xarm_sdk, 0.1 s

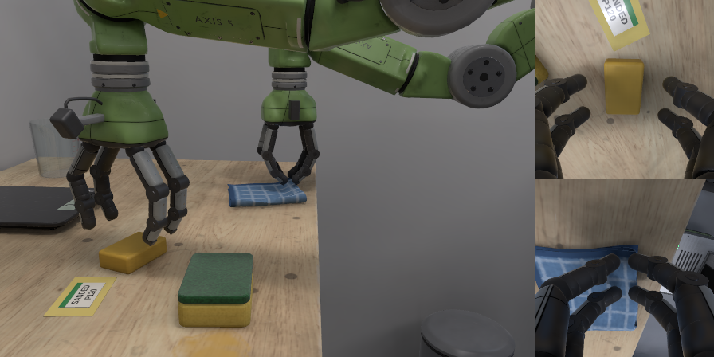R 498 -224 29, 0 0 -100, -97 -25 0, 7, tips 18 -11 146, 18 11 146, -18 11 146, -18 -11 147. L 666 92 52, 2 -1 -100, 94 -35 2, 71, tips 18 44 147, 18 -44 147, -18 -44 147, -18 44 147. Camera 461 593 240, 9 -96 -26, -100 -9 0
right.set_servo_cartesian([497.9, -224.4, 29.3, -179.9, -0.2, -75.8])
right.set_gripper_position(45)
right.move_thumb(18.2, -11.5, 146.5)
right.move_index(18.4, 11.2, 146.4)
right.move_middle(-18.4, 11.0, 146.4)
right.move_ring(-18.4, -11.1, 146.6)
left.set_servo_cartesian([665.7, 91.8, 52.1, 178.6, 0.0, 69.6])
left.set_gripper_position(482)
left.move_thumb(18.4, 43.5, 146.6)
left.move_index(18.4, -43.9, 146.9)
left.move_middle(-18.4, -44.0, 146.8)
left.move_ring(-18.4, 43.8, 146.9)

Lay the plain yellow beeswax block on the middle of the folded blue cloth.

right.set_servo_cartesian([502.3, -235.5, 55.1, -179.2, 1.4, -75.4])
right.set_gripper_position(80)
right.move_thumb(18.2, -15.5, 146.5)
right.move_index(18.4, 15.7, 146.4)
right.move_middle(-18.4, 15.5, 146.4)
right.move_ring(-18.4, -15.6, 146.6)
left.set_servo_cartesian([665.8, 91.8, 27.1, 179.7, -0.2, 69.6])
left.set_gripper_position(444)
left.move_thumb(18.4, 40.6, 146.6)
left.move_index(18.4, -40.0, 146.9)
left.move_middle(-18.4, -40.0, 146.8)
left.move_ring(-18.4, 39.9, 146.9)
